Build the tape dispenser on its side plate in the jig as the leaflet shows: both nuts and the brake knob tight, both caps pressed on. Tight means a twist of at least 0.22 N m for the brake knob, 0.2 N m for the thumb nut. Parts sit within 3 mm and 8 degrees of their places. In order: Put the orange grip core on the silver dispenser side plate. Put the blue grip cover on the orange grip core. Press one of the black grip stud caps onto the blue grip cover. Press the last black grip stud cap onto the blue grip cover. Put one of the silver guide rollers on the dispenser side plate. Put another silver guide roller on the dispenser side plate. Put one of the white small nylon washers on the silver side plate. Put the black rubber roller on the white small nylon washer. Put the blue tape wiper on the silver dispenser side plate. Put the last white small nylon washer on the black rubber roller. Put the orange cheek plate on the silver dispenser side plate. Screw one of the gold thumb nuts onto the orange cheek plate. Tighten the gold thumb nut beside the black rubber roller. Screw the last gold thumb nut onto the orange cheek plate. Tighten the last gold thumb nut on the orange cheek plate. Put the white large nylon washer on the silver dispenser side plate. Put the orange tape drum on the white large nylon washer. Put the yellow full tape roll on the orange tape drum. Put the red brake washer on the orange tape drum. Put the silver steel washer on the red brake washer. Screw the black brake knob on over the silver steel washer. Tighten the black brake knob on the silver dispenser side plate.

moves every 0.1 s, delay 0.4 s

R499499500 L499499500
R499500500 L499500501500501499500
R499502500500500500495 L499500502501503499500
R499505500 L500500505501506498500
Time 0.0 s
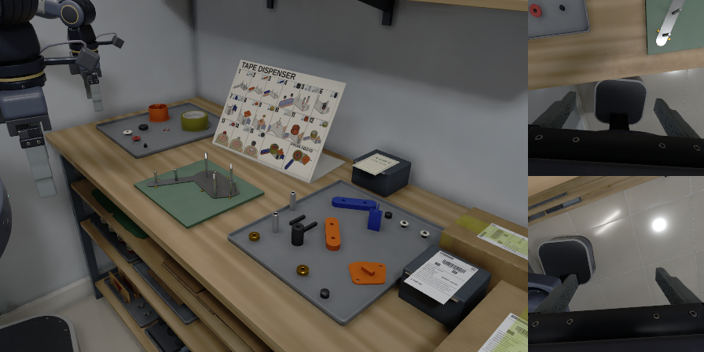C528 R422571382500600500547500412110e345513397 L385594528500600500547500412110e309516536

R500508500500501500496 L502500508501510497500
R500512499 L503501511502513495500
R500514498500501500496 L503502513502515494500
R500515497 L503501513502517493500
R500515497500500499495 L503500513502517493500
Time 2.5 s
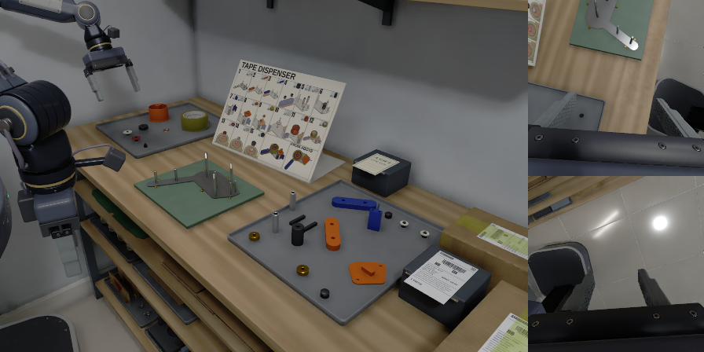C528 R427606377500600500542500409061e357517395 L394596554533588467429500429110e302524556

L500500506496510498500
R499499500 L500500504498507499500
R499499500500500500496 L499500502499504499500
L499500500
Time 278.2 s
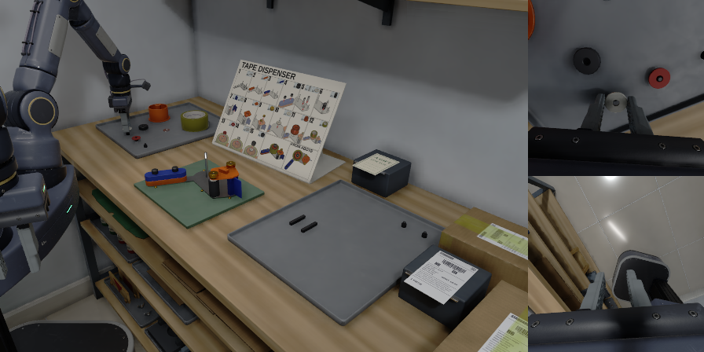C528 R416596361500600500406500466030e357510404 L377643607500600500515500401031e360524558

L526475475
L529480472
L529485469
L531490466
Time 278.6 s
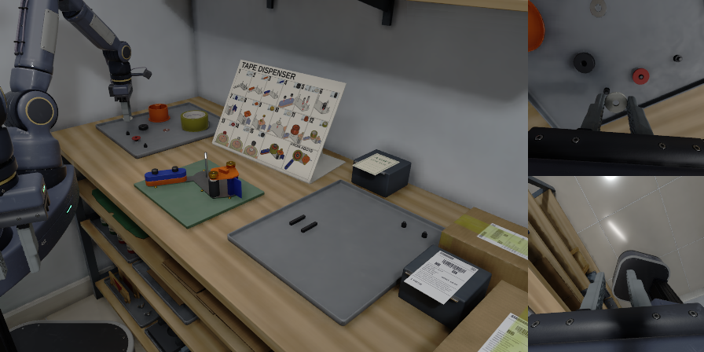C528 R416596361500600500406500466030e357510404 L382631602500600500515500401031e356518549

L532493465
L534495463
L534495464
L533497466
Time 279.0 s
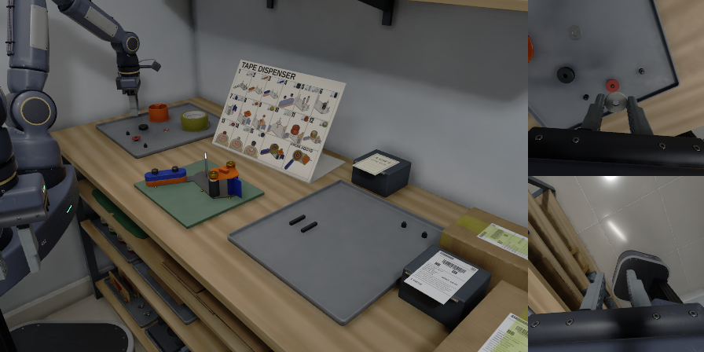C528 R416596361500600500406500466030e357510404 L394623590500600500515500401031e353516544

L534497466
L534497465
L534496462
L532496462
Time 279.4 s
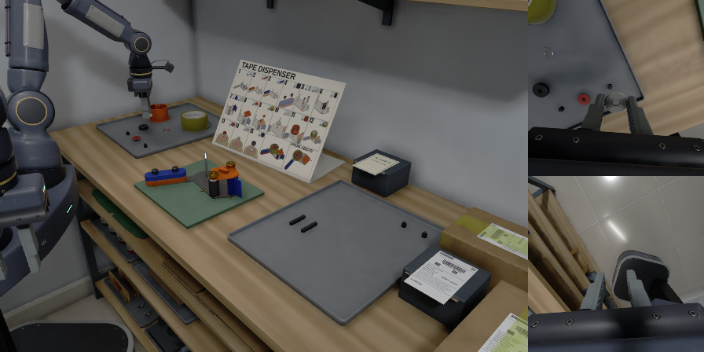C528 R416596361500600500406500466030e357510404 L410621573500600500515500401031e354516544

L533496462
L533497464
L533498466
L533498465e528509501
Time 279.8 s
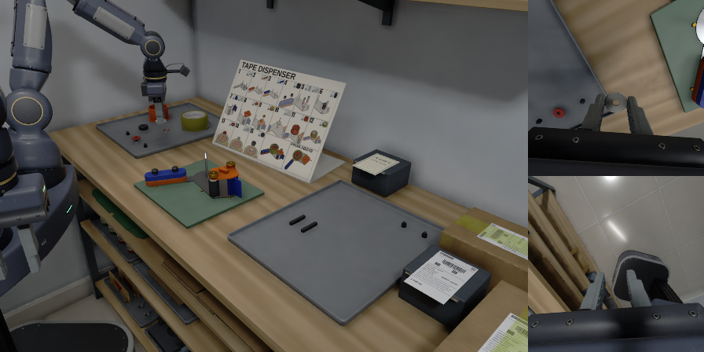C528 R416596361500600500406500466030e357510404 L422620559500600500515500401031e361517545

L533497465
L532496464
L532495463
L529497467
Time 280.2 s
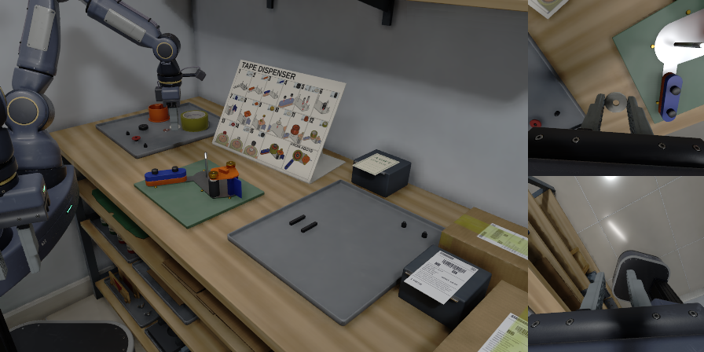C528 R417596361501600500406500466030e357510404 L438619542500600500515500401031e372520545

L526499473
L519503481
L512507487
L506510493
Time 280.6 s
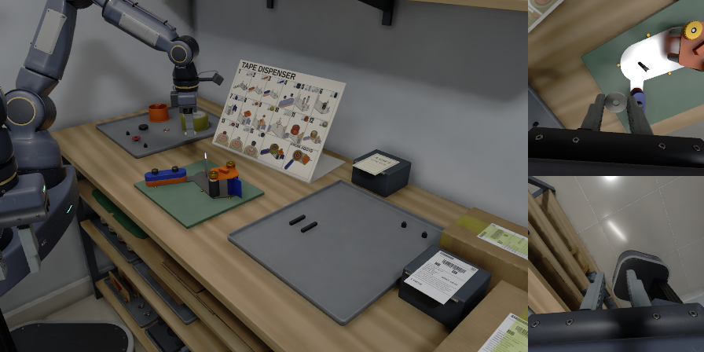C528 R417596361501600500406500466030e357510404 L451618528500600500515500401031e384523542

L501511498
L499511500
L499509501
L500507501
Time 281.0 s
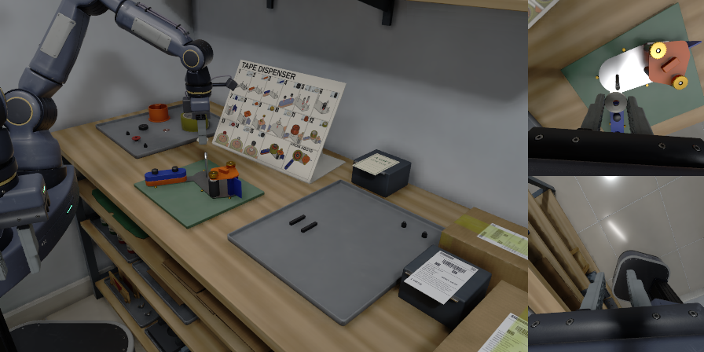C528 R417596361500600500406500466030e357510404 L458621521500600500515500401031e390526540

L500504500
hold
hold
hold
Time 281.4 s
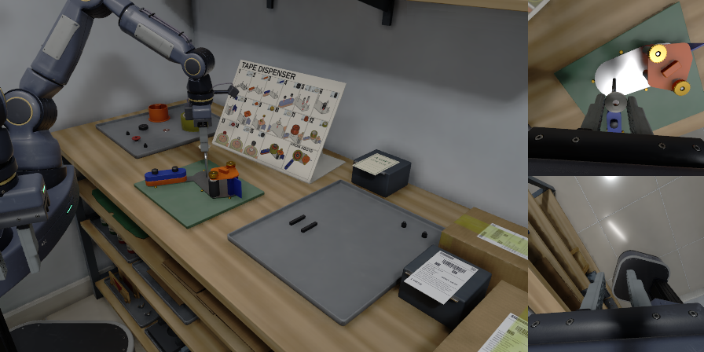C528 R416596361500600500406500466030e357510404 L458625521500600500515500401031e392527540

L499500501
L500502501
L500503502
L499503502
L499502502
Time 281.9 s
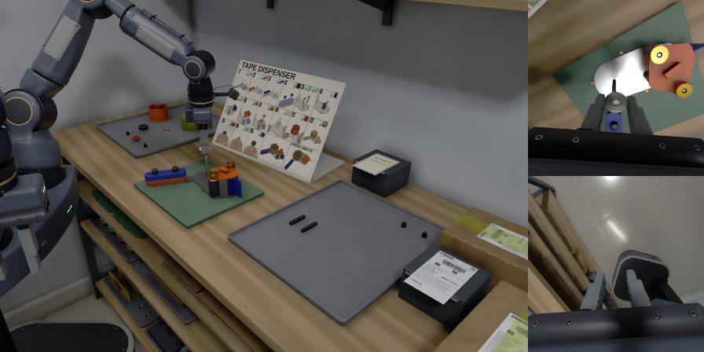C528 R416596361500600500406500466030e357510404 L458625521500600500515500401031e392528540

L498502501
hold
hold
hold
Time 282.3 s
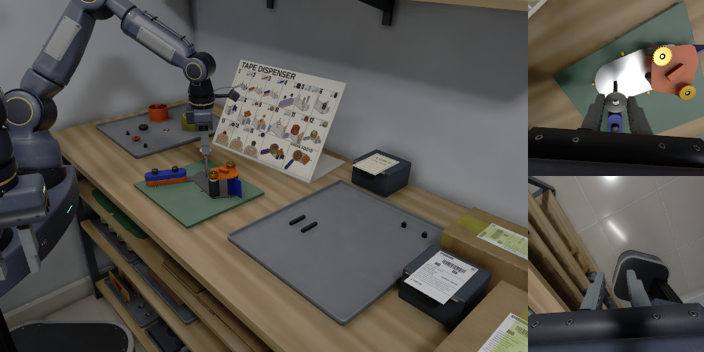C528 R416596361500600500406500466030e357510404 L458627522500600500515500401031e393528540

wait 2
L499500500
L499501500
L499502500
L499503500
L499503501
L499503501
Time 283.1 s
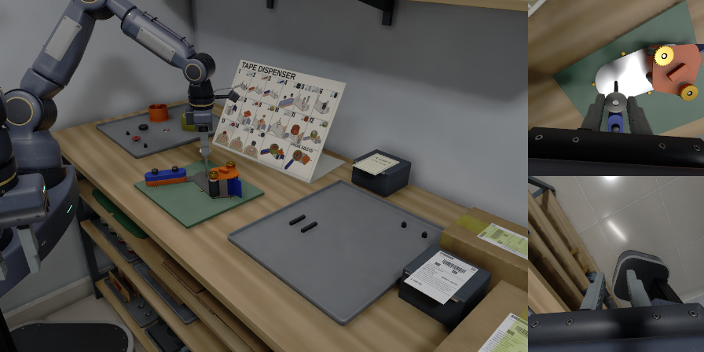C528 R416596361500600500406500466030e357510404 L458627522500600500515500401031e393528540

L499502500
L499502500
hold
hold
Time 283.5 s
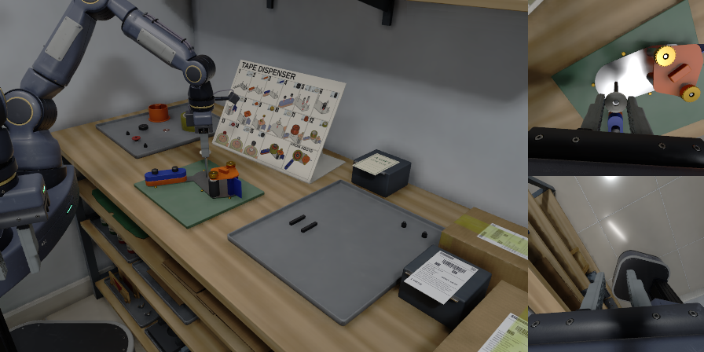C528 R416596361500600500406500466030e357510404 L458629522500600500515500401031e394529540

L499500500
hold
hold
hold
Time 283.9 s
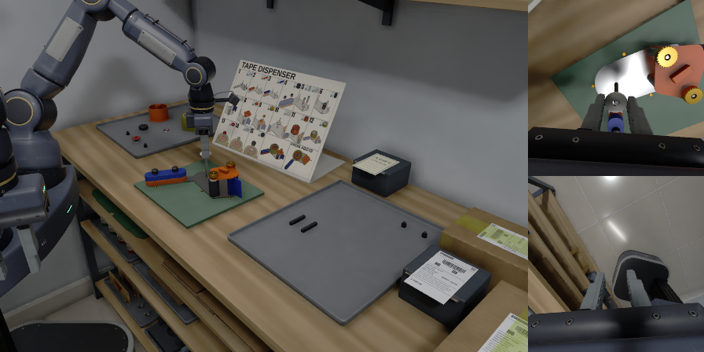C528 R416596361500600500406500466030e357510404 L458630522500600500515500401031e394529540

L500500500
L500502500
L500505500
L499508500
L500511500
L500512500
L500512500
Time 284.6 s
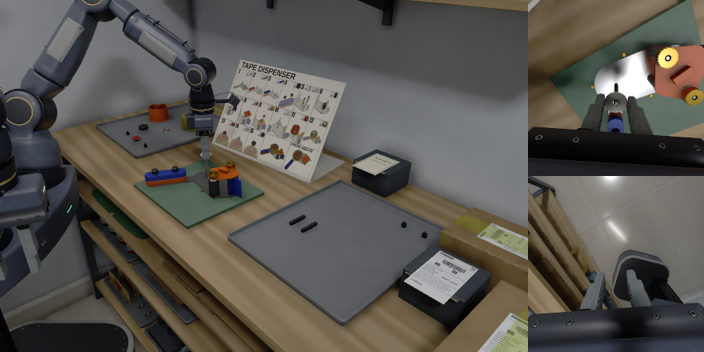C528 R416596361500600500406500466030e357510404 L458631522500600500515500401031e395529540

L499512500
L499512499
L500512499
L500512500
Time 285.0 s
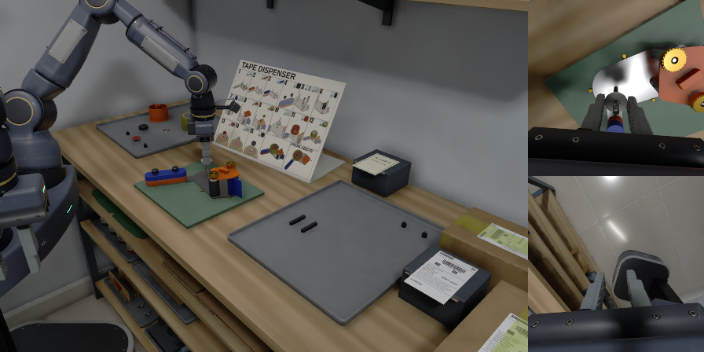C528 R416596361500600500406500466030e357510404 L458636522500600500515500401031e397531540

L500511500
L499509500
L499507501
L499506501
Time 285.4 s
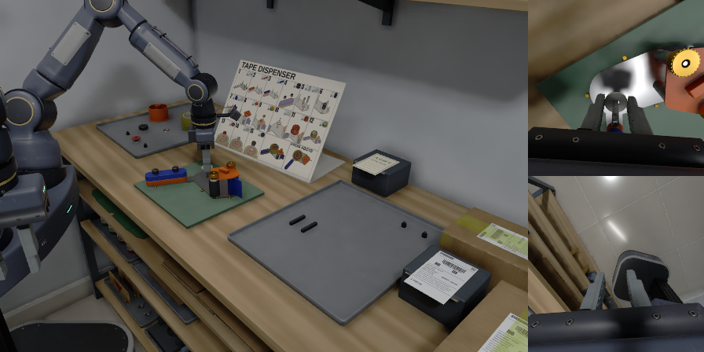C528 R416596361500600500406500466030e357510404 L458641522500600500515500401031e400533540

L498505501
L498503500
hold
L498501500
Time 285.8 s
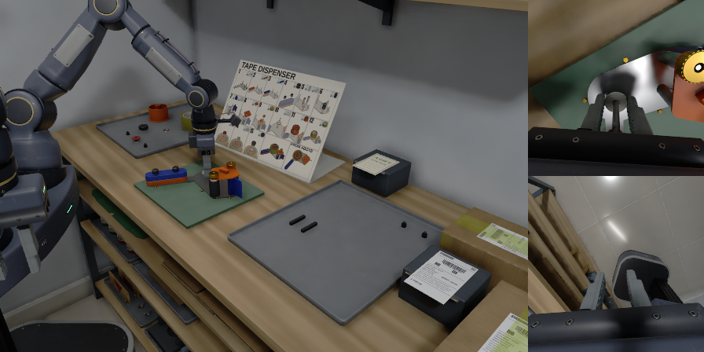C528 R416596361500600500406500466030e357510404 L458645522500600500515500401031e402535540

hold
hold
hold
L499500500500500500515
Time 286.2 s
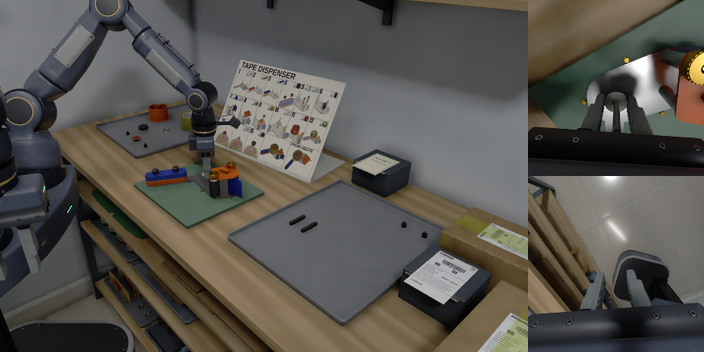C528 R416596361500600500406500466030e357510404 L458646522500600500515500401031e402535540

L499500500500500500511
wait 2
L499499500
hold
L499497501
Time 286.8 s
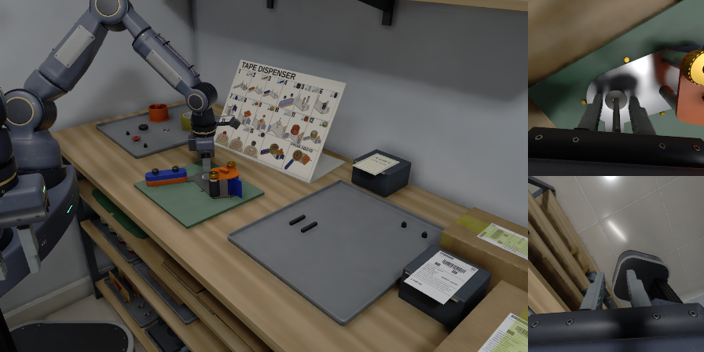C528 R416596361500600500406500466030e357510404 L458646522500600500515500401042e402535540

L499494501
L500488500
L500480499
L500474498
L500469498
L500469498
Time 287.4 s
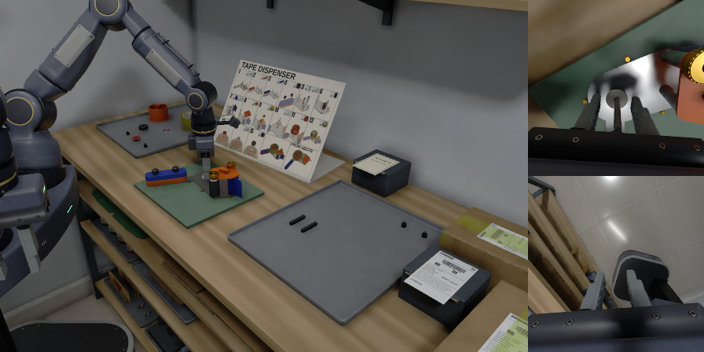C528 R417596361500600500406500466030e357510404 L458644523500600500515500401042e401534540

L500472499
L500478500
L499485502
L499491501
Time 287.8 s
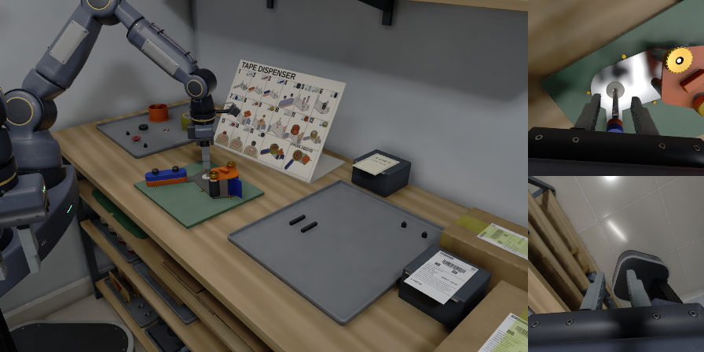C528 R416596361500600500406500466030e357510404 L458632522500600500515500401042e396530539

L499496501
hold
L499499500
hold
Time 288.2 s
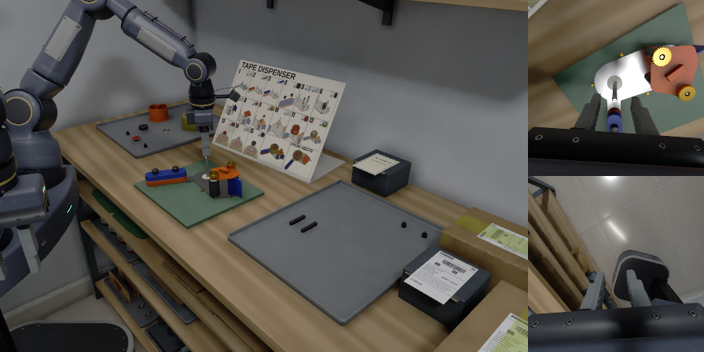C528 R416596361500600500406500466030e357510404 L458626522500600500515500401042e393528539

L498499503500500500504
L495499509
L490499519500500500505
L484499530
L479499540500500500505e480496517
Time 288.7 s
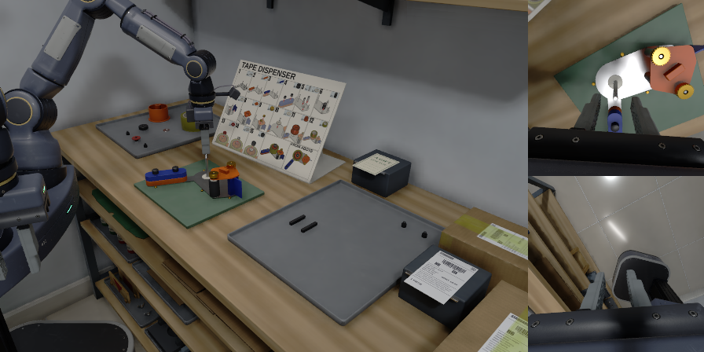C528 R416596361500600500406500466030e357510404 L458625522500600500515500401042e392527539

L474500546
L472501550500500500505
L470501552
L470501553500500500505
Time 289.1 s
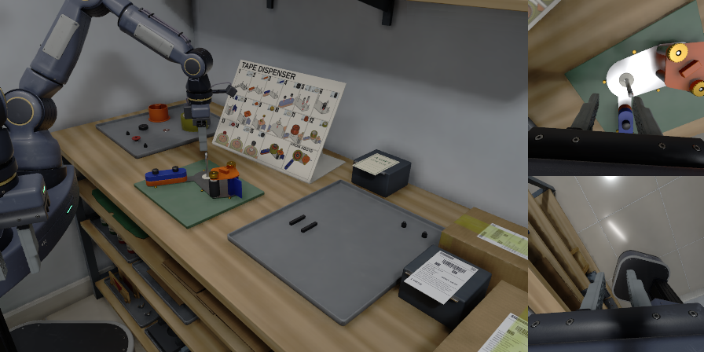C528 R417596361500600500406500466030e357510404 L454625532500600500515500401052e386526544

L472500552
L473500552500500500506
L473499552
L473498551501500501505
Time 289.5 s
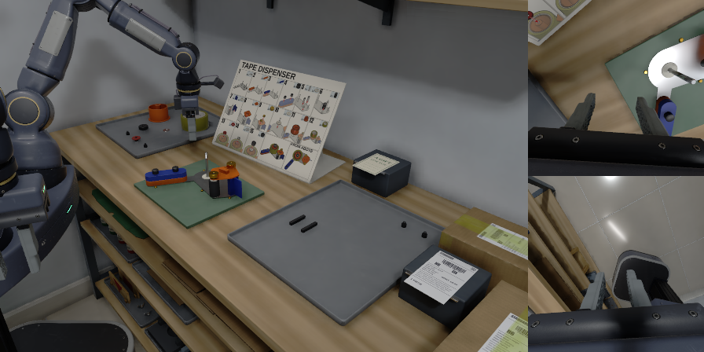C528 R416596361500600500406500466030e357510404 L443625553500600500515500401062e376524550

L474498552
L474498552500500500505
L473498552
L472498551500500500505
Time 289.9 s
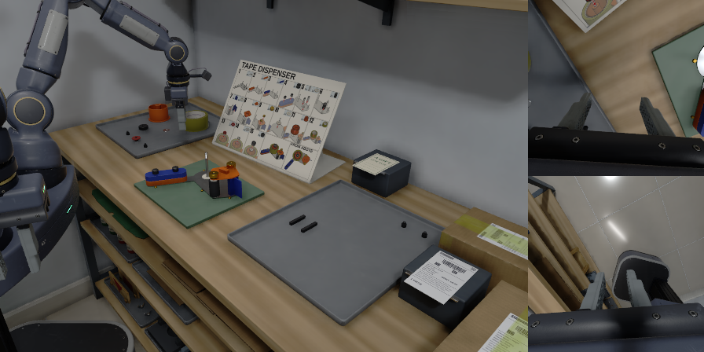C528 R416596361500600500406500466030e357510404 L430626577500600500514500401073e370523553

L471499551
L472500550501500500505
L471500552
L472500550500500500505
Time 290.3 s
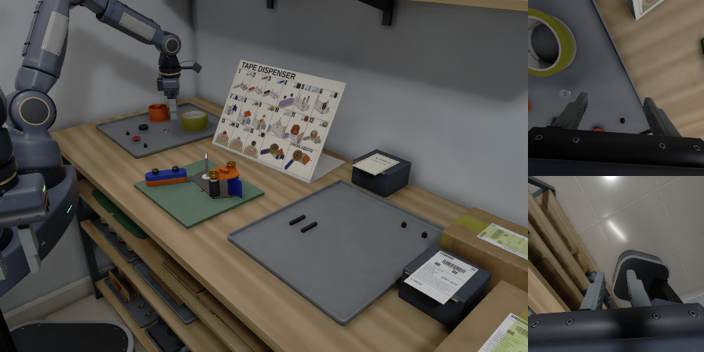C528 R416596361500600500406500466030e357510404 L420625599500600499514499401083e368526558

L471500551
L472500549501500500504
L475501544
L480504537
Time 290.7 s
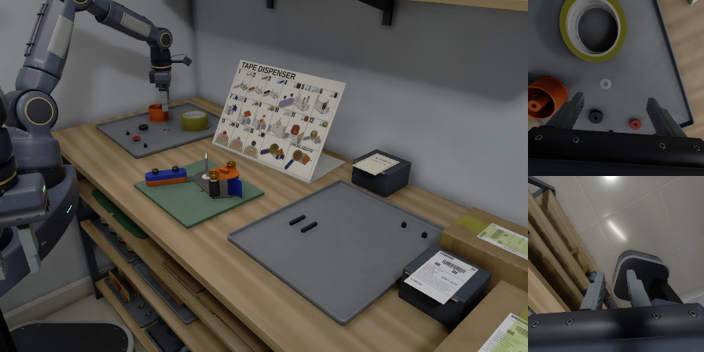C528 R416596361500600500406500466030e357510404 L410625618500600500514500401093e367531565

L485508529
L490511521
L492512515
L495509510500500500504
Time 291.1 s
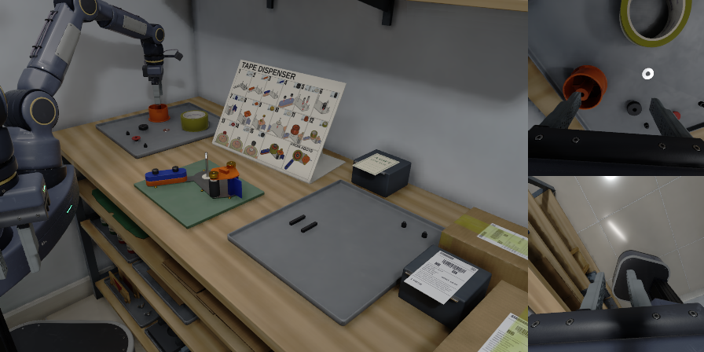C528 R416596361500600500406500466030e357510404 L399626640500600500514500401097e367540574

L498506507
L499503503
L499501501
L499500499501500500497
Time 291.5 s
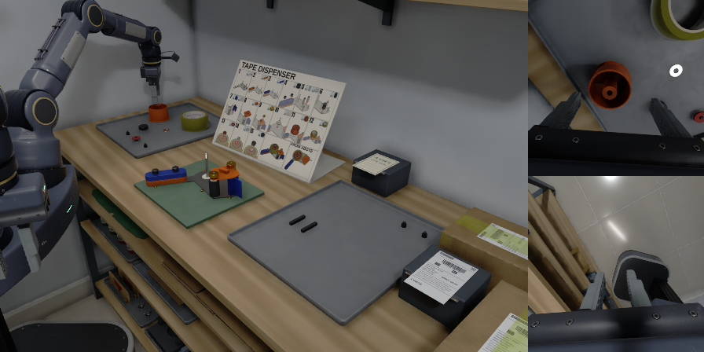C528 R416596361500600500406500466030e357510404 L396631647500600500514500401097e368547579

L499499499
hold
hold
hold
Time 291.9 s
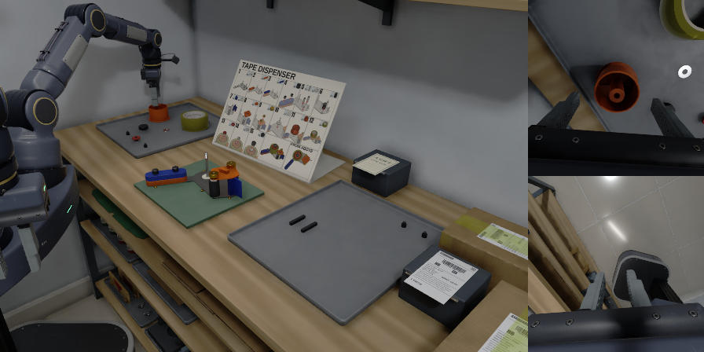C528 R416596361500600500406500466030e357510404 L396632649500600499514499401101e368548580

L500500500
L500502500
L500505500
L500507500
L500510500
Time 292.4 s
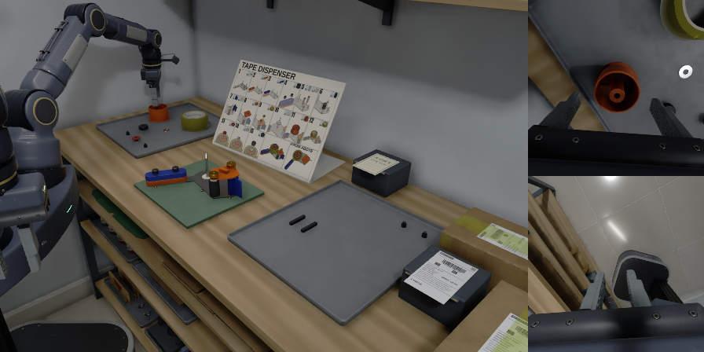C528 R416596361500600500406500466030e357510404 L396632649500600500514500401098e368548580

L499512499500499500503
L499512498
L500510498500500499494
L500509498
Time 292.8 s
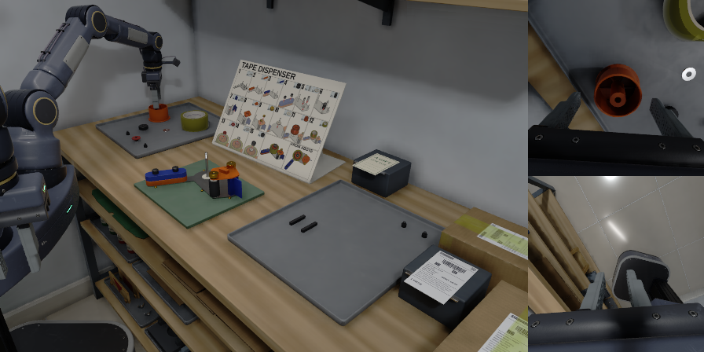C528 R416596361500600500406500466030e357510404 L396637649500600500514500401098e369550581

L500509499500500500491
L499508499
L499506499
L499503499
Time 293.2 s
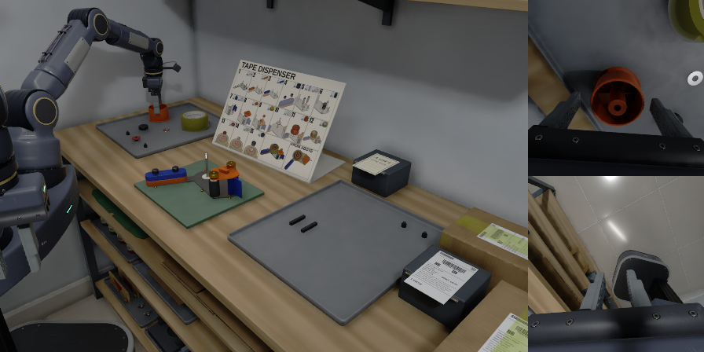C528 R416596361500600500406500466030e357510404 L396641649500600500514500401101e369552582

L499501499
hold
L499499499500500500473
hold
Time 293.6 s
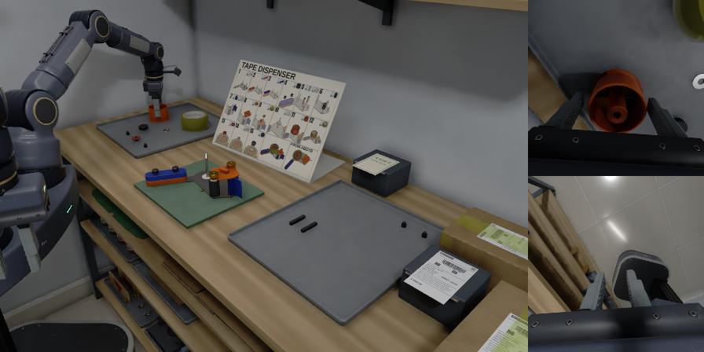C528 R416596361500600500406500466030e357510404 L396644649500600500515500401089e369553583

hold
hold
hold
hold
hold
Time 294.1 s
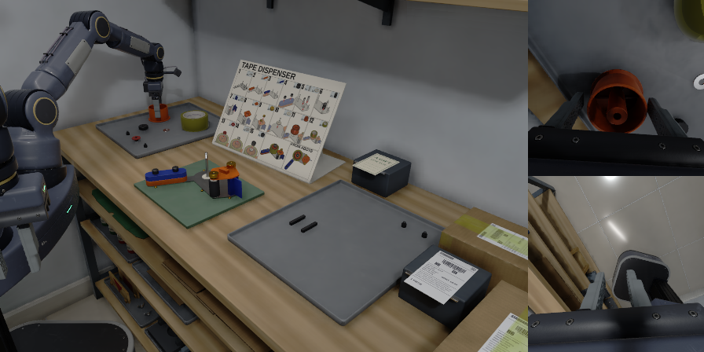C528 R416596361500600500406500466030e357510404 L396644649500600500515500401078e369553583

hold
L499495499
L499490499
L499481499e494493497
L499475499e494490496
L499470498
